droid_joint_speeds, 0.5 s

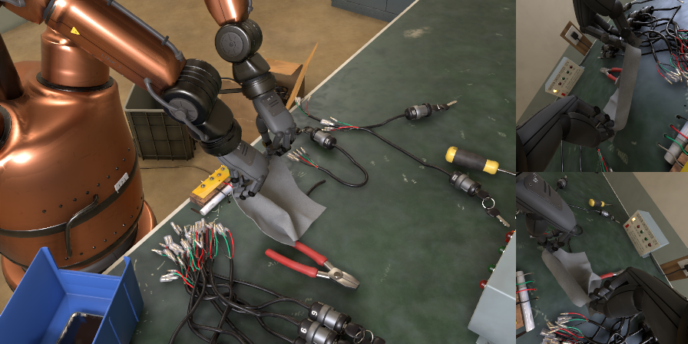R joints -36 53 -17 87 4 29 -1, 509 85 138, -32 -1 -95, 86 42 -29, 0, tips 12 31 105, 21 38 104, 3 40 106, -10 38 102. L joints 3 31 -10 122 7 -6 -32, 474 217 99, -8 0 -100, -98 16 8, 0, tips 12 -32 104, 21 -40 105, 4 -42 105, -11 -38 102. Torso joints 78. Camera 933 -371 755, -47 55 -69, 79 61 -5

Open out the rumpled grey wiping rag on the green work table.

[-0.39, -0.29, -0.20, 0.27, -0.06, 0.02, 0.29, 1.00, 0.000, 0.000, 0.000, 0.000, 0.000, 0.000, 0.000, 0.000, 0.000, 0.000, 0.000, 0.000, 0.04, -0.42, -0.02, -0.18, -0.13, 0.83, -0.13, 1.00, 0.000, 0.000, 0.000, 0.000, 0.000, 0.000, 0.000, 0.000, 0.000, 0.000, 0.000, 0.000, 0.000]
